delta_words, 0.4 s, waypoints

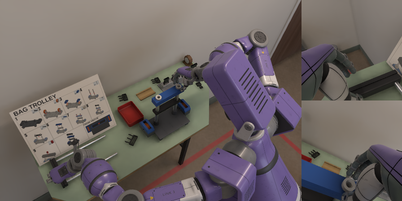R 169 967 849, -15 99 1, -48 -8 87, 35, tips 15 22 124, 24 71 126, 6 71 125, -10 41 64. L -361 1155 479, -22 94 26, 83 4 56, 45, tips 15 -17 125, 24 -77 126, 6 -77 125, -10 -40 66. Base. Camera 1223, 3 79 61, 100 -3 0

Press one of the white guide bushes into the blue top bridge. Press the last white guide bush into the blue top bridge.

R up 3 near 1 close 1t500500500i500500500m500500500r500500502 L right 0t500500500m500501501r500500500 B500499500
